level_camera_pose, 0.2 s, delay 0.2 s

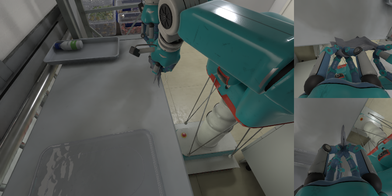R 22 257 463, 1 99 -14, 96 -5 -27, 2, tips 0 -9 121, 7 0 120, 0 7 120, -4 0 119. L 37 287 373, -12 91 40, -83 -31 46, 3, tips 0 10 123, 11 0 123, 0 -7 123, -8 0 123. Camera 1328, -1 77 64, 100 2 0
R505564366501599486596495473002t500500500i500500500m500500500r500500500 L509572343488591540417469546003t500500500i500500500m500500500r500500500

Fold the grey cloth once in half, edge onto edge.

R507566363501599487587493451000t500510494i484500490m500485491r512500493 L510570340494596529420478555000t500493496i489500494m500512493r511500494
